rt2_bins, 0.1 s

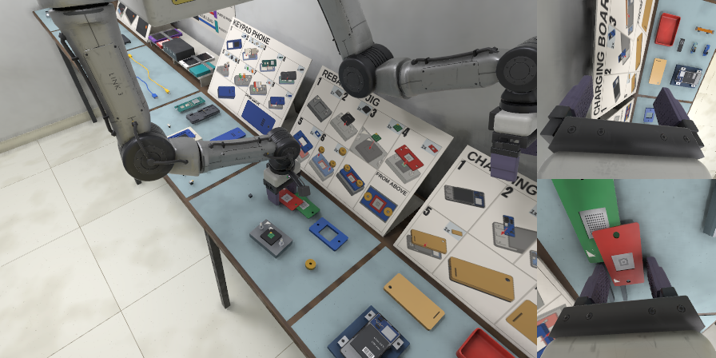R 211 65 18, 5 0 -100, 8 -100 0, 58. L 617 274 329, 38 0 -93, 0 -100 0, 94. Base. Camera 683 -358 747, -54 43 -73, 62 79 0

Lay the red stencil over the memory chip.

0 128 128 128 128 128 128 107 128 128 128 128 128 128 0 128 128 128
